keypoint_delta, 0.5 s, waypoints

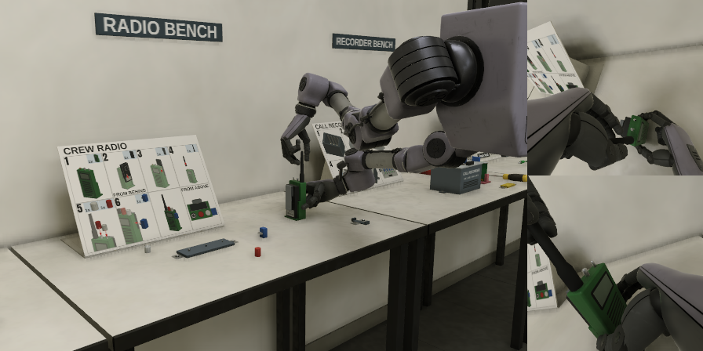R 106 385 1523, -70 50 -51, -59 -1 81, 54, tips 15 13 124, 24 82 125, 5 81 125, -12 43 55, -28 40 51. L 116 237 1507, 34 94 -4, 94 -34 -8, 14, tips 15 -33 125, 22 -62 126, 5 -62 126, -11 -40 66, -27 -38 59. Base. Camera 1229, 0 19 98, 100 1 0

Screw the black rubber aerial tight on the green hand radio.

R500501499492500513509500489t503534492i502485498m498482496r500500500l500500500 L506500474485499571488501526t500501500i500500500m500500500r500500499l500500500 B500500500
